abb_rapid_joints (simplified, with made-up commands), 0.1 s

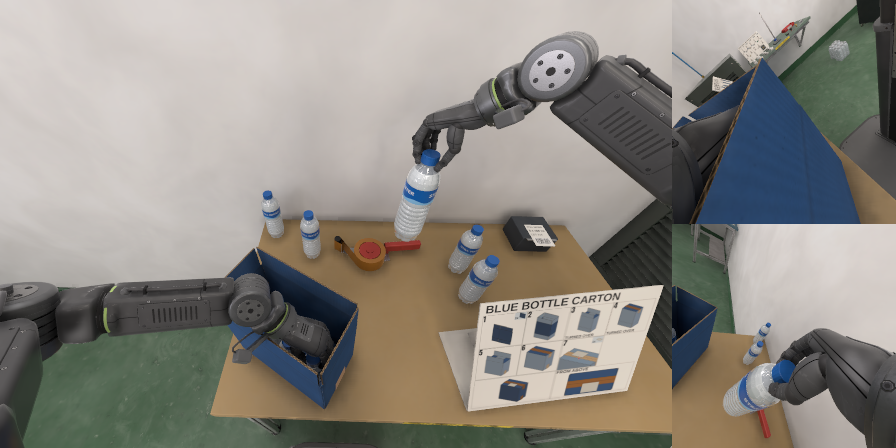R joints 86 51 -65 98 96 -71 1, 547 -154 517, -4 12 -99, 67 74 6, 22, tips 12 21 104, 17 56 105, 4 57 105, -10 51 102, -24 53 92. L joints 57 48 -95 119 84 -43 -36, 304 51 201, -12 -4 -99, 15 99 -6, 22, tips 12 -22 104, 18 -56 105, 3 -57 105, -10 -51 102, -23 -53 92. Torso joints 863. Base. Head 1 47. Camera 135 1 793, 68 2 -73, 2 -100 0
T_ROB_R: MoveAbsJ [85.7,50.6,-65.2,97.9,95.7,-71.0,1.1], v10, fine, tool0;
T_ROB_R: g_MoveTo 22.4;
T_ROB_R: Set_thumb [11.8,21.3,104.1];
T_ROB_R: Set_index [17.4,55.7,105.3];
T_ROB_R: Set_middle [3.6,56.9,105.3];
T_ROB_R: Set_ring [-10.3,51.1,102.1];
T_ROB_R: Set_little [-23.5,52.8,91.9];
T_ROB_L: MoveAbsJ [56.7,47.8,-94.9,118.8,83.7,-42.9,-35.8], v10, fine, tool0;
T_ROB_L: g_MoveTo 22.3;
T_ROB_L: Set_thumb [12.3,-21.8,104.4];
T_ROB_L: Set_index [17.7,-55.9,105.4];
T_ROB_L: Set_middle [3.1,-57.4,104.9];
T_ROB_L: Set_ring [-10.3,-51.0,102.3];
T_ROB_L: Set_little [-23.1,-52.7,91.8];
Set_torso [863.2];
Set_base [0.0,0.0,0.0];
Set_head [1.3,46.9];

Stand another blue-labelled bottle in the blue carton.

T_ROB_R: MoveAbsJ [85.7,50.7,-65.1,98.0,95.7,-71.1,1.2], v20, fine, tool0;
T_ROB_R: g_MoveTo 7.3;
T_ROB_R: Set_thumb [13.4,39.9,98.8];
T_ROB_R: Set_index [16.7,44.7,101.7];
T_ROB_R: Set_middle [3.9,47.6,101.9];
T_ROB_R: Set_ring [-10.3,51.9,102.1];
T_ROB_L: MoveAbsJ [56.4,47.7,-95.3,118.5,83.3,-42.4,-36.0], v30, fine, tool0;
T_ROB_L: g_MoveTo 7.0;
T_ROB_L: Set_thumb [14.4,-42.9,97.9];
T_ROB_L: Set_index [16.9,-42.9,101.4];
T_ROB_L: Set_middle [3.8,-48.4,101.3];
T_ROB_L: Set_little [-23.2,-53.2,91.8];
Set_torso [864.4];
Set_base [-0.1,0.0,0.0];
Set_head [1.1,46.9];
